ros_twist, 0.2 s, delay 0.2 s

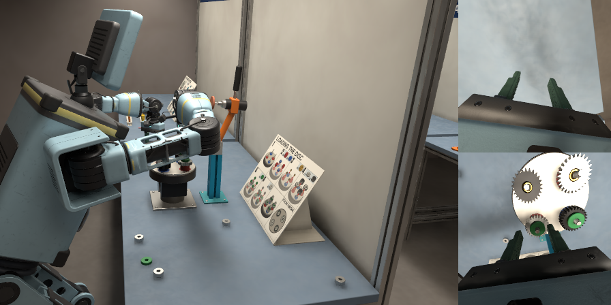R 490 15 219, 1 0 -100, 33 94 0, 50. L 593 532 81, 0 0 -100, -52 85 0, 56. Base. Camera -208 -1250 719, 55 77 -32, 82 -56 6

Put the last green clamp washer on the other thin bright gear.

right_twist: {linear: {x: -0.095, y: -0.168, z: -0.011}, angular: {x: -0.01, y: 0.02, z: 0.17}}
right_gripper: {position: 0.050}
left_twist: {linear: {x: 0.000, y: 0.000, z: 0.000}, angular: {x: 0.00, y: 0.00, z: 0.00}}
left_gripper: {position: 0.056}
cmd_vel: {linear: {x: 0.000, y: 0.000}, angular: {z: 0.00}}
